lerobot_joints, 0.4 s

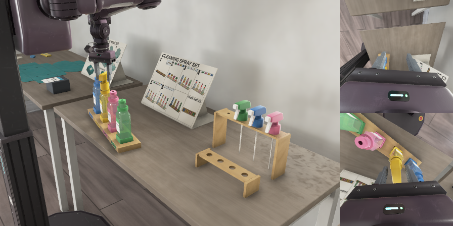R joints 93 6 -106 112 -74 -3 165, 313 34 235, -1 0 -100, -50 87 1, 48. L joints 127 58 -132 101 -77 17 27, 476 349 344, 0 0 -100, 98 -19 0, 58. Torso joints 889. Base. Camera -349 -1273 679, 57 72 -40, 78 -62 0
{"right_j1.pos": 92.8, "right_j2.pos": 6.0, "right_j3.pos": -106.3, "right_j4.pos": 112.0, "right_j5.pos": -73.7, "right_j6.pos": -3.2, "right_j7.pos": 165.1, "right_grip.pos": 44, "left_j1.pos": 127.0, "left_j2.pos": 57.6, "left_j3.pos": -132.3, "left_j4.pos": 100.6, "left_j5.pos": -76.8, "left_j6.pos": 16.8, "left_j7.pos": 27.1, "left_grip.pos": 53, "t1.pos": 889.3, "forward.pos": 0.0, "left.pos": 0.0, "turn_left.pos": 0.0}

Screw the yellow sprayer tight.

{"right_j1.pos": 101.3, "right_j2.pos": 5.0, "right_j3.pos": -107.2, "right_j4.pos": 114.7, "right_j5.pos": -70.8, "right_j6.pos": 3.6, "right_j7.pos": 150.5, "right_grip.pos": 44, "left_j1.pos": 127.0, "left_j2.pos": 57.7, "left_j3.pos": -132.3, "left_j4.pos": 100.7, "left_j5.pos": -76.7, "left_j6.pos": 16.7, "left_j7.pos": 27.1, "left_grip.pos": 53, "t1.pos": 890.0, "forward.pos": 0.1, "left.pos": 0.0, "turn_left.pos": 0.0}
